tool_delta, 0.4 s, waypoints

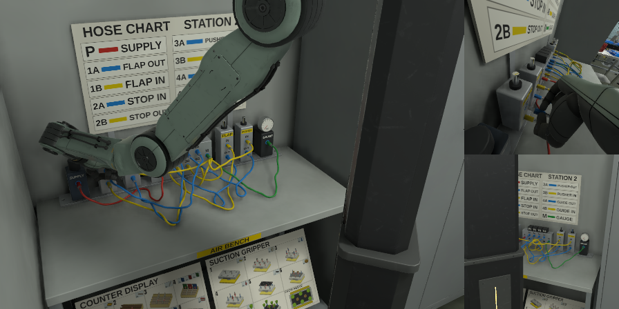R -383 647 1088, -15 93 34, 91 0 42, 0, tips 22 43 129, 24 68 131, 8 53 76, -13 52 68. Base. Camera 733, 0 46 89, 100 0 0

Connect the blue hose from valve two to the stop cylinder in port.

R501500500500494502500t500510495i502490494m500500502r500499501 B500500500
